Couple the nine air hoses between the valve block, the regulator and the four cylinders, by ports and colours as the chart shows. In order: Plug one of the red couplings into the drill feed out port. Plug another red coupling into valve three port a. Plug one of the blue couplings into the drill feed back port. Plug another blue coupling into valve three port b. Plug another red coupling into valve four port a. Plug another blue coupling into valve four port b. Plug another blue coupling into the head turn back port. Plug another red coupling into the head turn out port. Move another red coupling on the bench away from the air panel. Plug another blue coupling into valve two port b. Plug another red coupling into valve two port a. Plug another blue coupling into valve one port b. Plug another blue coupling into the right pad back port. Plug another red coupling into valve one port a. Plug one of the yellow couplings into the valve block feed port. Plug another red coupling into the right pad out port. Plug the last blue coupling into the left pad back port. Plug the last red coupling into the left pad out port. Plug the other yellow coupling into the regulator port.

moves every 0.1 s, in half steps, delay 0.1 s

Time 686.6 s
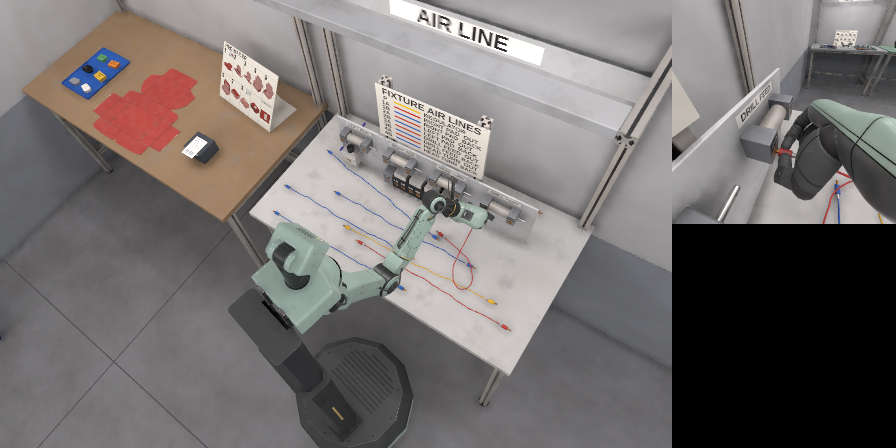C559 R570934501535582545579500438000t520542628i525567631m508554575r486552567e471930437

hold
Rt506518491
Rt506523488i505478485
Rt506523487i505477484
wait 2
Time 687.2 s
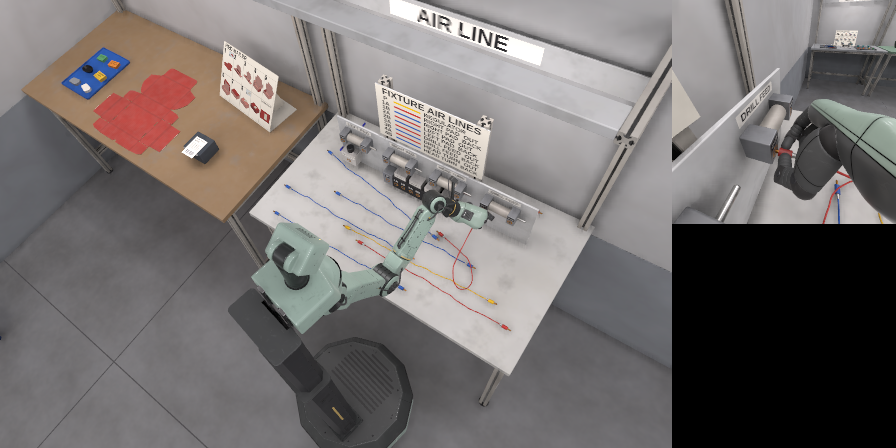C559 R570934501535582545579500438000t520542628i524567631m508554575r486552567e471930437

hold
R505500505
hold
R505500507
R508500509
hold
R508500511
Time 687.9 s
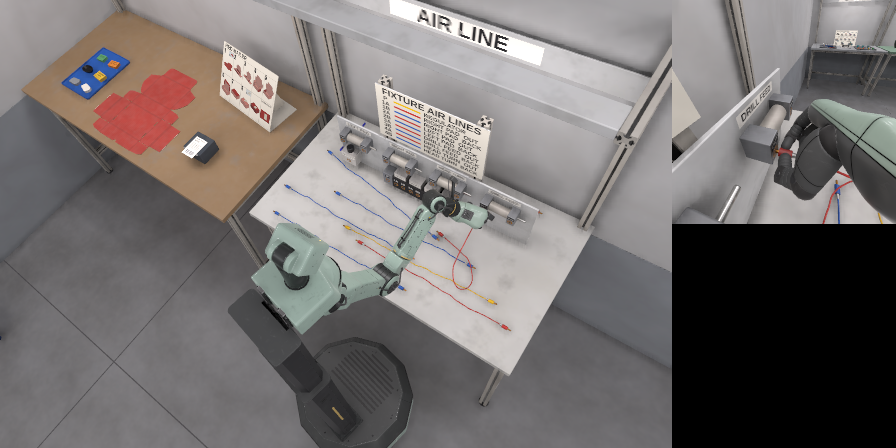C559 R570934501535582545579500438000t520542628i524567631m508554575r486552567e471930437

hold
R510500512
hold
R511502514
R511502514
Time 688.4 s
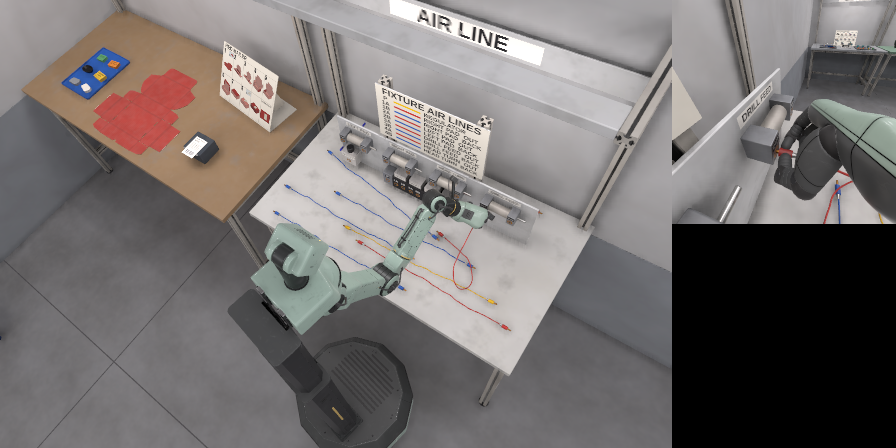C559 R570934501535582545579500438000t520542628i524567631m508554575r486552567e472929437

R513502514
R513502514
R513502516
hold
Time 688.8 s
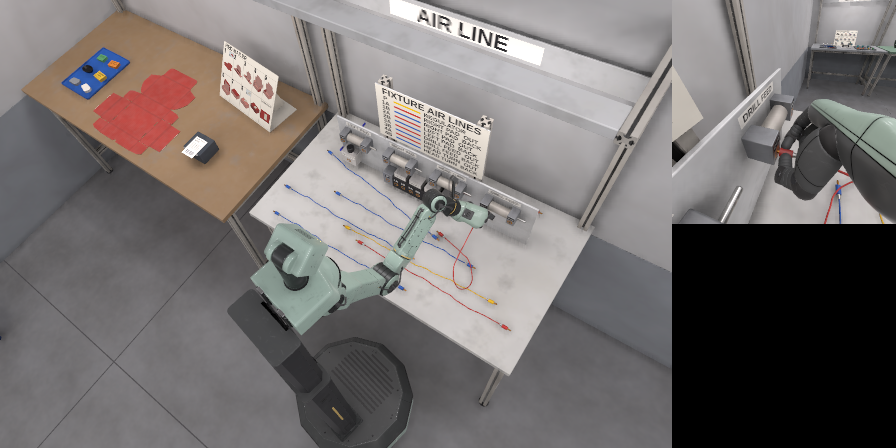C559 R570934502535582545579500438000t519542628i524567631m508554575r486552567e472929438

R513502518
hold
R511502516
R513502516
